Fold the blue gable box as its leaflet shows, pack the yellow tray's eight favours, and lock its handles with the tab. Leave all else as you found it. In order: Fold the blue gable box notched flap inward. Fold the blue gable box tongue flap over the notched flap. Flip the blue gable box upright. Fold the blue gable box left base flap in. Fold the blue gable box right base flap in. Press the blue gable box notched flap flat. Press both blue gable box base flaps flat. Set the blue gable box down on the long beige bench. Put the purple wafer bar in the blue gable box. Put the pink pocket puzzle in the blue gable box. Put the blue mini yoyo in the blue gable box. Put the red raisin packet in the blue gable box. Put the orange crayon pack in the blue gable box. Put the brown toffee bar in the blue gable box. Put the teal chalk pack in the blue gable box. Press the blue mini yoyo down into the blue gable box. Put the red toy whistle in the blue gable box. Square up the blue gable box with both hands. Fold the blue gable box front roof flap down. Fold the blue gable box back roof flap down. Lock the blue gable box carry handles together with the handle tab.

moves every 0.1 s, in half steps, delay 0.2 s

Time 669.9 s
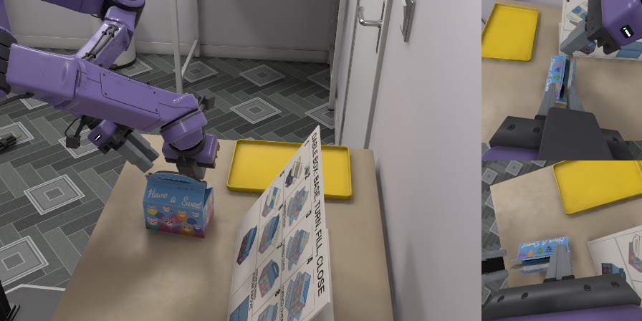C537 R481675476510588547598500479000e418581412 L457673481570570485479501402024e431625572

R502484506 L505526492
R502484506 L505530492
R500484504 L504532495500500500495
R500486504 L502530496
R499488503 L502526496500500500494
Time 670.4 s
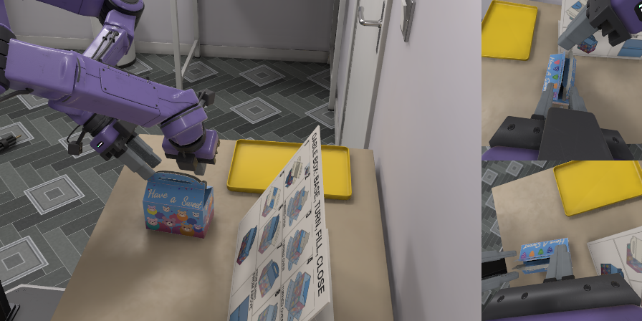C537 R482672477510588547598500479000e417579413 L458678480570570485479501402026e430628570

L501522497
L501518497500500500496e492516498
R500498500 L499514498
L500508500500500500496
L501504502
